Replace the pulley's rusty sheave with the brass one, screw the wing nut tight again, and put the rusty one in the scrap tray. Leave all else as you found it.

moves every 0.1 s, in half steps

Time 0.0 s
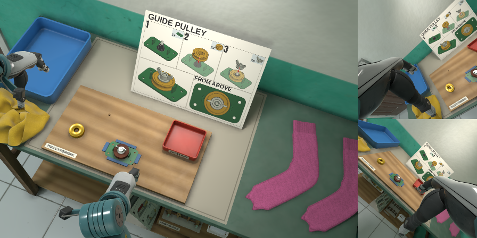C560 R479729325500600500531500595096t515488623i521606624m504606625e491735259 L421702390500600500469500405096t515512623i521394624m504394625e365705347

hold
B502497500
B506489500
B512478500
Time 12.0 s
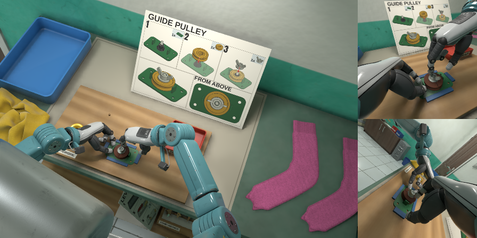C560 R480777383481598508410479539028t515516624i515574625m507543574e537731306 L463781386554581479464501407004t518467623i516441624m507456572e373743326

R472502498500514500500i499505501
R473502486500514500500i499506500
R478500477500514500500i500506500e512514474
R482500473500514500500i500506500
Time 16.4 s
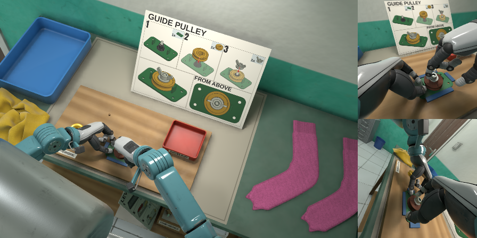C560 R474776374487598516435479573034t515516624i513586625m507543574e536741290 L463781386554581479464501407004t518467624i516440624m507456572e372743326

R512502479i503495500
R520502486i503493500
R525502497i502491500
R525500506i501490499
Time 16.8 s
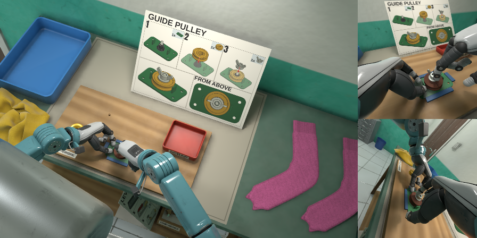C560 R478776372486598516435479573032t515516624i517584626m507543574e539741287 L463781386554581479464501407004t518467624i516440624m507456572e372743326

R524500517i499490499
R523502524i499492499
R517502530i499494500
R511504532i498496500
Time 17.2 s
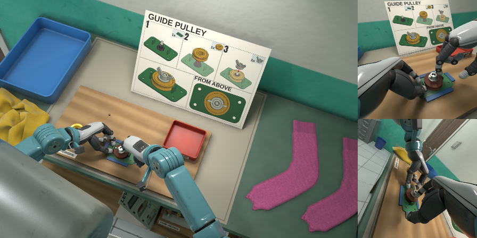C560 R481776376486598516435479573027t515516624i517572625m507543574e540739290 L463781386554581479464501407004t518467623i516440624m507456572e373743326

R500502531i498501500
R491500527i497503500
R483500519i497506501
R477500511i498508501
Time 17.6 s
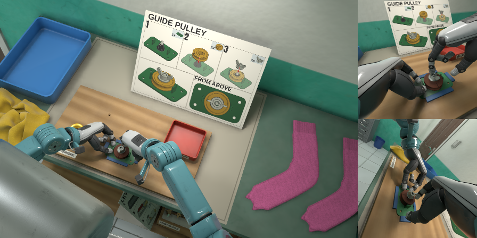C560 R479776380486598516435479573026t515516624i515572625m507543574e538739294 L463781386554581479464501407004t518467624i516440624m507456572e373743326

R473500500i499509501
R475500490i499508500
R479500479i500507500
R483500475
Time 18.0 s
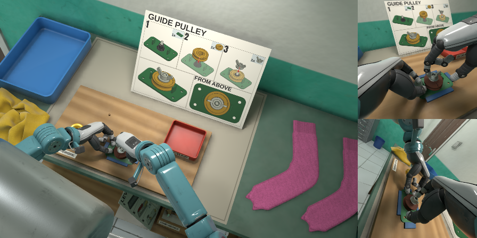C560 R475776378487598516435479573031t515516624i513581625m507543574e535740293 L463781386554581479464501407004t518467624i516440624m507456572e372743326

R489502472
R497502475i502499500
R501502484i501497500
hold
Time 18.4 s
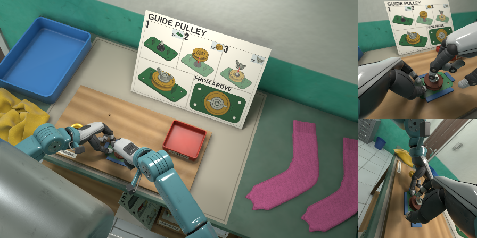C560 R474776373486598516435479573031t515516624i515580625m507543574e536741289 L463781386554581479464501407004t518467624i516440624m507456572e373743326

hold
hold
R495500507i500499500
R493500512
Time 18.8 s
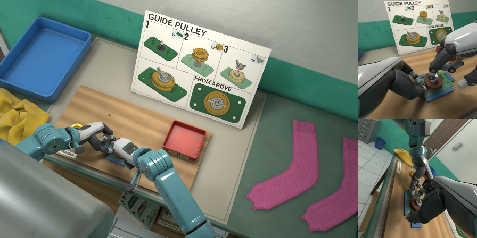C560 R473776374486598516435479573030t515516624i515579625m507543574e536741290 L463781386554581479464501407004t518467624i516440624m507456572e373743326

R494502516496500497500i500499500
R498502519492500493500
R499502530484500485500
R497500539481500483500
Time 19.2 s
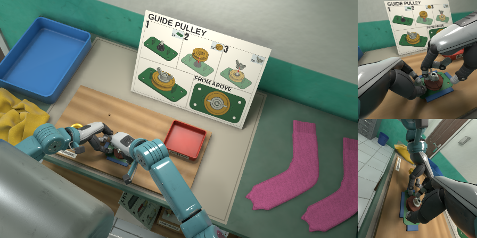C560 R473776379494599508434490574030t515516624i515578625m507543574e533739297 L463781386554581479464501407004t518467624i516440624m507456572e373743326

R497498535481500485500
R498498523487500491500
R499500512493500495500
hold
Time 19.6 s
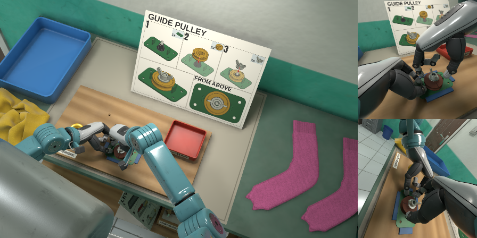C560 R473776382500600500433501575030t515516624i515578625m507543574e528735306 L463781386554581479464501407004t518467624i516440624m507456572e373743326

hold
Rt500502500i500497500
Rt500508500i500492500
R500502500t500511500i500488500
Rt499511500i500488500
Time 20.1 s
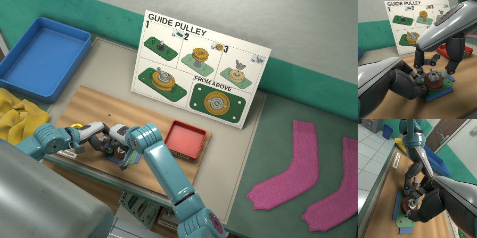C560 R473776382500600500433500575020t515522624i515571625m507543574e528735306 L463781386554581479464501407004t518467624i516440624m507456572e373743326

Rt500510500i501488500
R500500500t500510500i501495500
Rt500503500i500499500
Rt500501499i500495498m500500499
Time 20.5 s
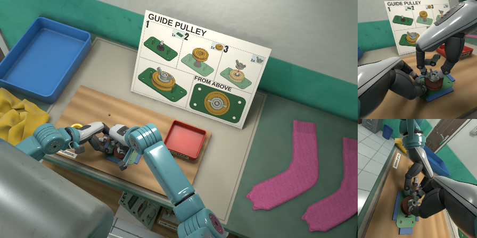C560 R472776382500600500433500575007t515531625i515564626m507543574e528735306 L463781386554581479464501407004t518467624i516440624m507456572e373743326

Rt501501499i501493498m500500498
Rt501505499i502490498m500500497
R500500500i501492499m500500497
R502500499500500500500
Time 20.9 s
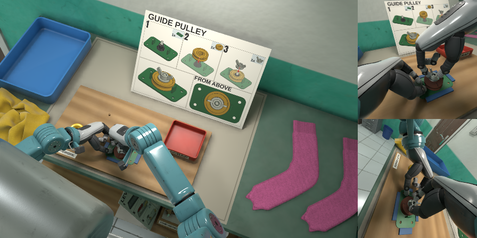C560 R472776382500600500433500575004t515532624i516560625m507543571e528735306 L463781386554581479464501407004t518467624i516440624m507456572e373743326

R502502499500498500500t500506498i501492498m500501498
R501502502500492500500t500507498i501490497m500501498
R501500502500486500500t501508498i502489497m500500497
R500498500500484500500t501509497i502488496
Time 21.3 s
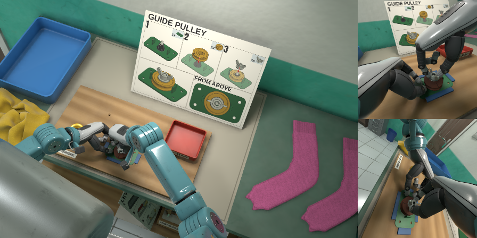C560 R472775382500600500428500570003t515533624i516559626m507544568e529734306 L463781386554581479464501407004t518467624i516440624m507456572e373743326

R502496499500486500500t501510497i502487496m500500497
R503494501500490500500t501511497i502486495
R502496499500494500500t501512497i503485495m500501498
R500498500500496500500t501513496i503484494m500501498
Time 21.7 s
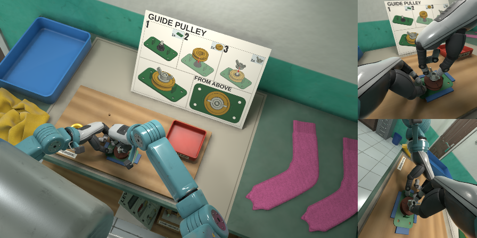C560 R472775382500600501424500565003t516534624i516559626m507544566e530733307 L463781386554581479464501407004t518467624i516440624m507456572e372743326

Rt501514495i503483493
hold
hold
Rt501513496i503484494m500500498 L500500500500500500500
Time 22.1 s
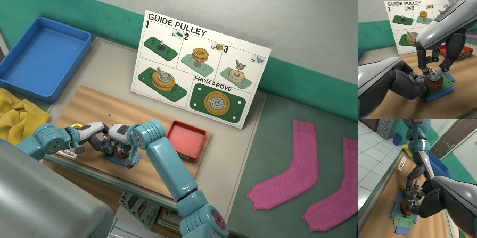C560 R472775382500600501423500564003t516534624i516559625m507545564e530733308 L463781386554581479464501407004t518467624i516440624m507456572e373743326

hold
Lt497505500i499495501
hold
Lt498503500
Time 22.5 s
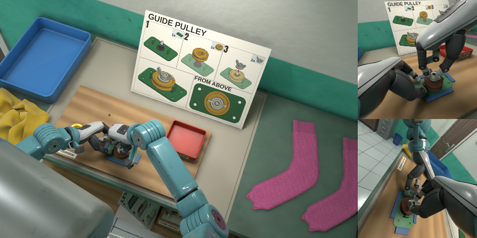C560 R472774382500600501423500564003t515534624i517559625m507545563e530733308 L463781386555581479464501407010t516471624i515436625m507456572e372743326

L500500500
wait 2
Li500499500
Rt501511497i502485495
R500496500t501507498i501490497 Lt499505501i500495501m500500501
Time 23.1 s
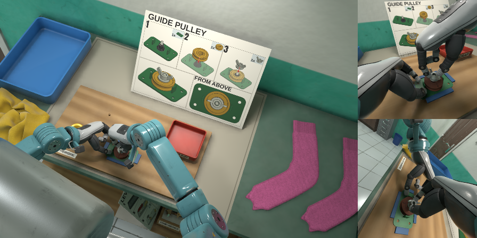C560 R472775382500600501423500564003t515534624i517559625m507545563e530733308 L463781386554581479464501407012t516472624i515434625m507456572e372743326

R500490500t501506498 Lt499513501i500487501
R500482500t501508497i501489496 L500496496t499518500i500482500m500500502
R504476500t500506498i500492497 L499490494499500503500t499518500i500483500
R517478494 L503480496502504504500t499515499i499483499
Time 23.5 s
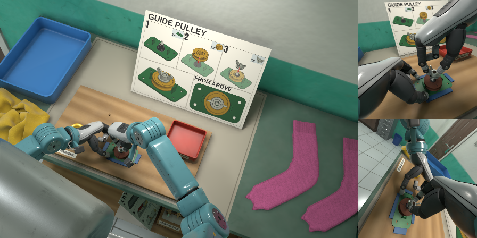C560 R473771382500600501423500564004t515532624i516558625m507545562e530732308 L463780386554582479464500407034t515486624i515419626m507456574e372743326

R535482485i501493498 L506470499504508505500t500507500i500495500
R558488474t501508498 L510474497509516509500t500501500
R577494467 L512480497513524514500i500502500
R588504466498498501500i501492497 L513486498517528516500
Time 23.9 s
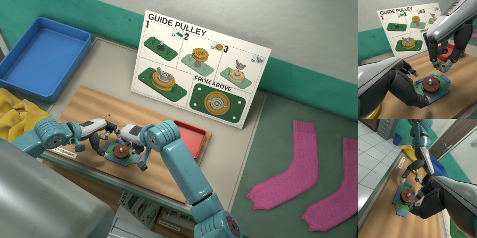C560 R484768377500600501424499565004t515533624i516558625m507545562e540732303 L464775385546586479453503412043t515493624i515414626m507456575e372741331

R593512466497496499500t501510498i501490497 L513488498517528516500t500499500
R594514465t501508498i501491497 L513488496515528517500
R594514465500496500500t501507498i501492498 L513490496515528517500
R592512464500496500500 L515492495517528516500
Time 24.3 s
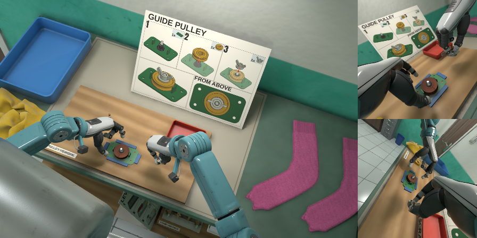C560 R504771370500600500422500562004t516533624i516558625m507545562e552731292 L467773385530594482435506424042t515492624i515415625m507456575e374738338

R589512464500496500500 L515494495517528516500
R589514464498496501500i501493497m500500501 L517494494517530516500
R591514467498496501500 L517496494515530517500
R588514466500496500500t500506499i501493498 L516498492515528517500
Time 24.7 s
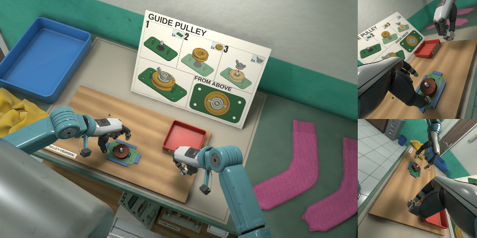C560 R524774363500600500420500560004t516532624i516558625m507545563e562728282 L469772384515598489420505440042t515492624i515415625m507456575e378735344

R581512465499496498500t500507498 L516500492517528516500
R561508470i501492498 L514502493516526515500
R540504483500498500500 L511506495513522514500
R518502491 L507518497507514510500
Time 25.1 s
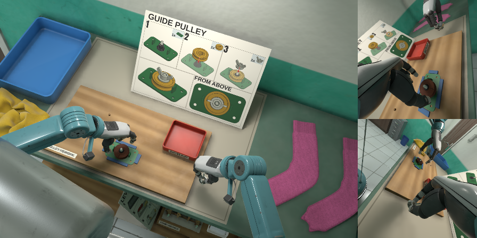C560 R537775357500600500419500558004t516532624i516558626m507545563e567724275 L472773382502600498410501457042t515492624i515415625m507456575e382733348

R505502497 L505530497
L502536499500502500500
L500534500
L500520500
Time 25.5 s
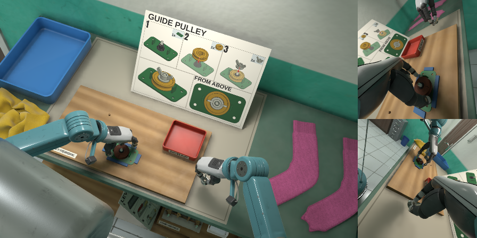C560 R538776357500600500419500558004t516532624i516558626m507545563e567724275 L473779382500600499408500460042t515492624i515415625m507456575e383734347

hold
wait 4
R502500499
hold
L500502500
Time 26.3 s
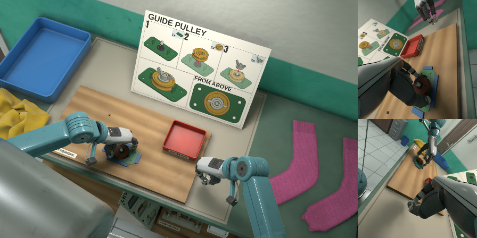C560 R538775357500600500419500558004t516532624i516558626m507545563e567724275 L473780382500600499409500460042t515492624i515415625m507456575e383734346

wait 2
L497500499t500496500i500506500
L495498498t500490500i500511500
Lt500489500i500512500
Lt500490500i500507500
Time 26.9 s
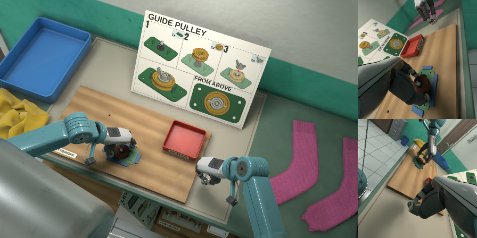C560 R538776357500600500419500558004t516532624i516558626m507545563e567724275 L472780382500600499409500460030t515485624i515423625m507456575e383734346

Lt500502500i500501500
Lt501495499i501508499m500500498
Lt501487498i502515497m500500497
L500498500t501482497i502519496
L501488497m500500497
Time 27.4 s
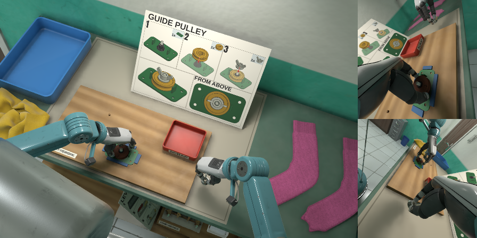C560 R538776357500600500419500558004t516532624i516558626m507545563e567724275 L472780382500600499409500460027t515483624i515425625m507456572e383734346

L501476497t501480496i502521495m500500497
R499498498 L499462498m500500497
L498452501m500500497
Rt500506498 L491448509m500500497
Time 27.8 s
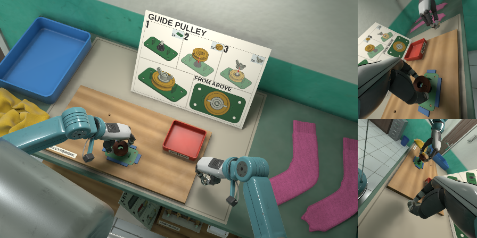C560 R538775356500600500419500558004t515532624i516558626m507545563e567724274 L472771382500600499409500460027t515483624i515426625m507456568e382732348

L481452520
L465474543m500500497
L451494564
L441506575m500500497
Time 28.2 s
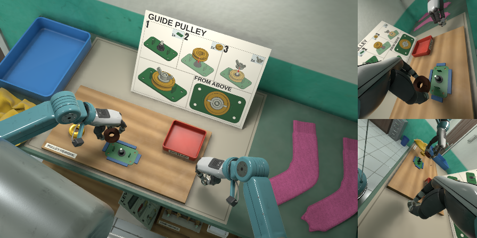C560 R538775356500600500419500558004t515532624i516558626m507545563e567724274 L463767392500600499408500460027t515483624i514426625m507456565e378728351

L436508580
L436508580
L438510579m500499499
L438508579
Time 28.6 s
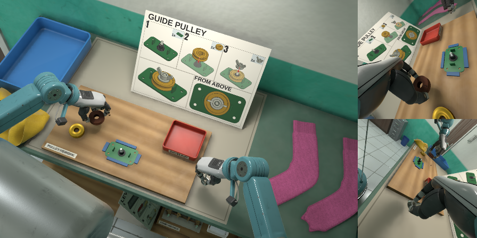C560 R538775356500600500419500558004t515532624i516558626m507545563e567724274 L450769409500600499408500460027t515483624i514426625m507456563e373723354

L438510574503498501500
L450518562
L465528546
L483540524
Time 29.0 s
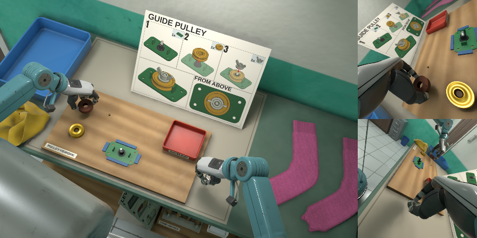C560 R538775356500600500419500558004t515532624i516558626m507545563e567724274 L440774421500600500409500459028t515483624i514426625m507455563e374721356

L495546507
R500500500 L501540497
L500524500
L500512500
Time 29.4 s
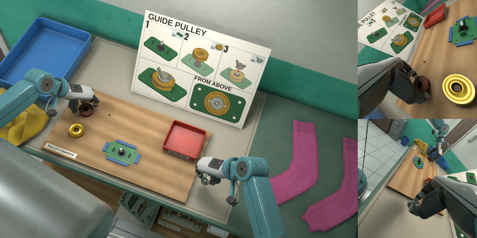C560 R538775357500600500419500558004t515532624i516558626m507545563e567724274 L440781421500600500409500459028t515483624i514426625m507455563e377723355

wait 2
Lt501485497i502515497
L499498498t500495499i501505499
Lt500501500i500499500
L500498500t500501500i500499500
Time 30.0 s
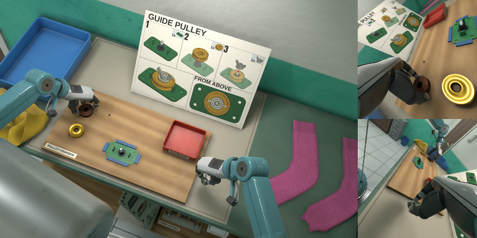C560 R538775357500600500419500558004t515532624i516558626m507545563e567724274 L440781421500600500409500459031t515485624i515424625m507455563e377723355

Lt500502500i500498500
Lt500502500i500498500
Lt500505500i500494500m500500502
Lt500507500i500492500m500501506
Lt500505500m500502507
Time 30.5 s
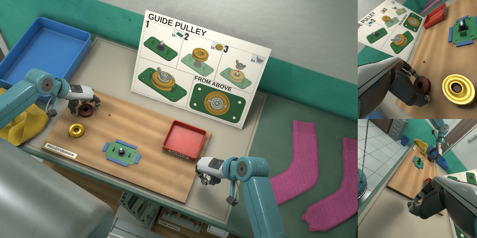C560 R538775356500600500419500558004t515532624i516558626m507545563e567724274 L440781421500600500409500459039t515491624i515417625m507456566e377723355

L500498500m500501507
L500490500m500500506
L499478498
L497462493
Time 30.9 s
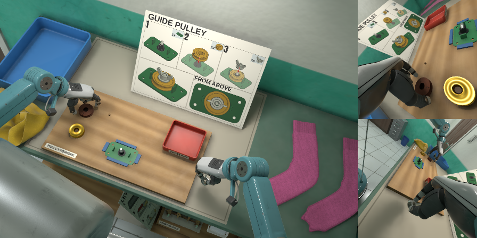C560 R538775357500600500419500558004t515532624i516558626m507545563e567724274 L440778421500600500409500459041t515492624i515415625m507457573e376723355

L493454481
L487464460
R500500500 L481484438
L478494426m500500501
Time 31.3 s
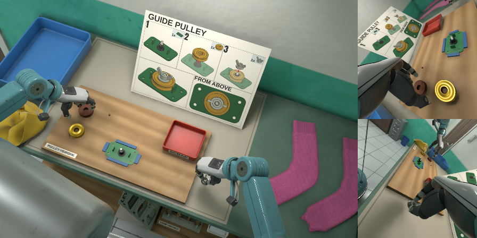C560 R538775357500600500419500558004t515532624i516558626m507545563e567724274 L437772411500600501409500459042t515492624i515415625m507456574e366722352

L478498426
L482500444497502499500
L488502466e473492486
L495502485e487492495
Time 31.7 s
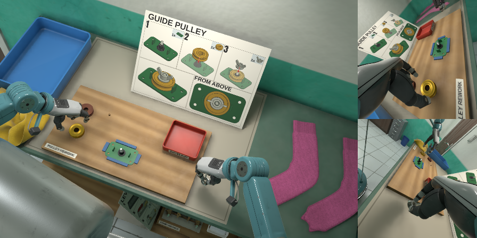C560 R538775357500600500419500558004t515532624i516558626m507545563e567724274 L433772400500600500409500459042t515492624i515415625m507456574e357721346

hold
hold
hold
L502510504
L503522505
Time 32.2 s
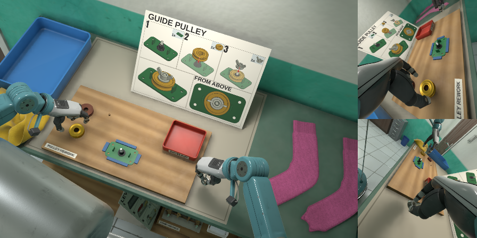C560 R538775357500600500419500558004t515532624i516558626m507545563e567724274 L433773400500600500409500460042t515492624i515415625m507456574e357721346

L503532505
L504538503
L503536501
L500528500
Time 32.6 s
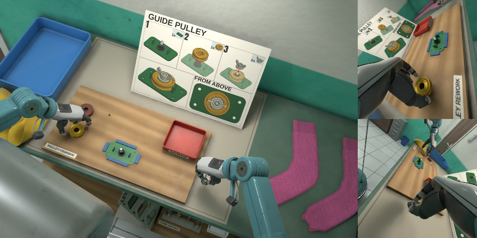C560 R538775357500600500419500558004t515532624i516558626m507545563e567724274 L434780401500600499409500460042t515492624i515415625m507456574e359724345

L500516500
hold
hold
Lt500497500i500503500
Lt500492500i500509500
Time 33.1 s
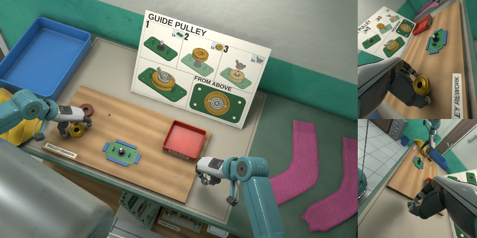C560 R538775357500600500419500558004t515532624i516558626m507545563e567724274 L434782401500600500408500460041t515492624i514416625m507456574e360724345

Lt500488500i500513500
Lt501488500i501513500
Lt501490500i501505500
Lt501501500i501501500
Lt500494499i501508499m500500498
L500502500t501487498i502516497m500500497
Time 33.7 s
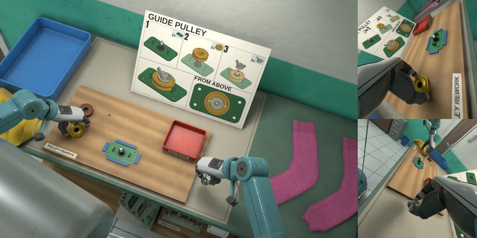C560 R538775356500600500419500558004t515532624i516558626m507545563e567724274 L434782401500600500409500460030t515485625i515424625m507456574e360724345

L500498500t501481497i502520496
L500488500m500500497
L500474500t501479496i502521495m500500497
L504452500m500500497
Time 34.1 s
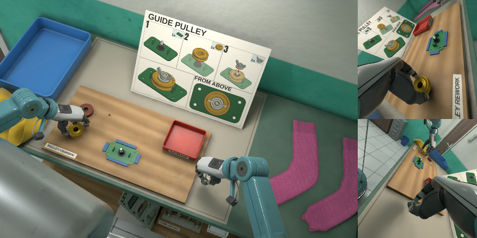C560 R538775357500600500419500558004t515532624i516558626m507545563e567724274 L434779401500600499409500460028t515484624i515427625m507456570e359724345

L510438497m500500497
L530446488m500500497
L552466475
L575484462m500500497
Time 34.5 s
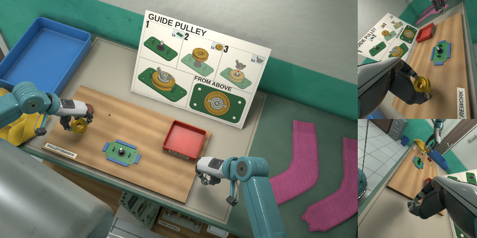C560 R538775357500600500419500558004t515532624i516558626m507545563e567724274 L438770399500600500409500460028t515484624i514427625m507456567e360722347

L586494454
L592498451
L591498454m500499498
L586502456
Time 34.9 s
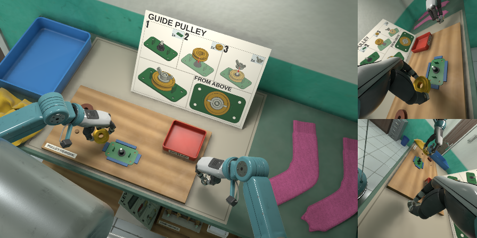C560 R538775357500600500419500558004t515532624i516558626m507545563e567724274 L459768389500600500409500460028t515484624i514427625m507456564e372728349

L574508460
L552512470
L533512482
L515510490
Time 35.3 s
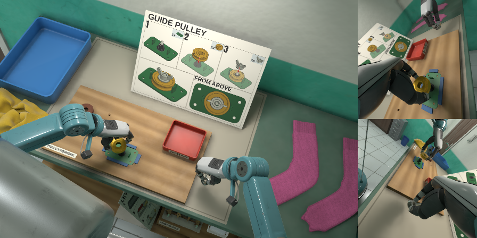C560 R538775357500600500419500558004t515532624i516558626m507545563e567724274 L471771383500600500409500460028t515484624i514427625m507455563e382732348

hold
hold
hold
L500506500
L502514499
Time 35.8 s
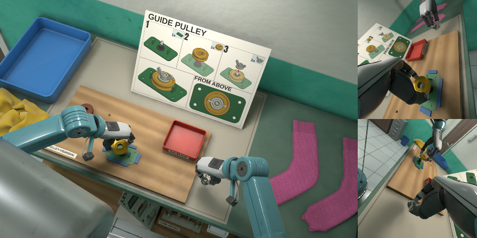C560 R538775357500600500419500558004t515532624i516558626m507545563e567724274 L472772382500600500409500460028t515484624i514427625m507455563e382732348

L502518499
L500518500
L500512500
hold
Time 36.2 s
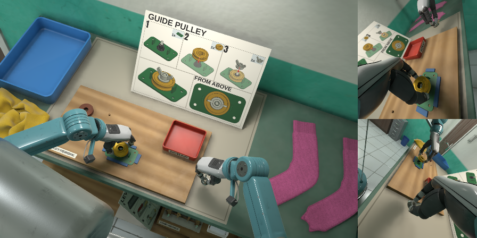C560 R538775357500600500419500558004t515532624i516558626m507545563e567724274 L472776382500600500409500460028t515484624i514427625m507455563e383733347

hold
L502502499
L503506501
L503512501
